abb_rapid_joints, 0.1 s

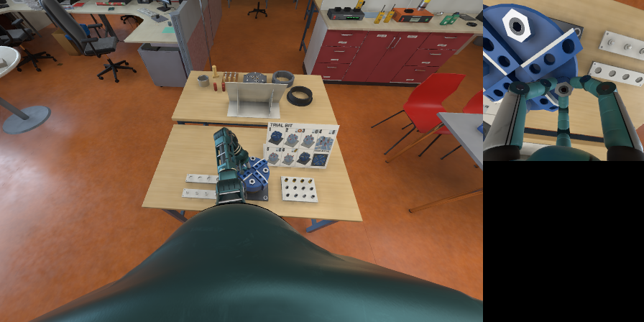R joints -4 33 60 -37 -111 -68, 526 -35 197, 0 0 -100, 44 90 0, 24, tips 0 -20 151, 19 11 152, -17 10 152. Torso joints 841. Camera 99 -7 961, 52 -5 -85, -9 -100 0
MoveAbsJ [-3.6,32.9,60.1,-37.1,-111.1,-68.5], vmax, fine, tool0;
g_MoveTo 24.5;
Set_thumb [0.0,-20.3,151.4];
Set_index [18.5,10.7,151.5];
Set_middle [-17.3,10.0,151.8];
Set_torso [841.2];

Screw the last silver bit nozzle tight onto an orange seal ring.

MoveAbsJ [-3.4,32.6,61.5,-36.9,-111.4,-69.7], vmax, fine, tool0;
g_MoveTo 10.5;
Set_thumb [0.0,-17.3,150.4];
Set_index [13.5,7.7,149.5];
Set_middle [-12.3,7.0,149.8];
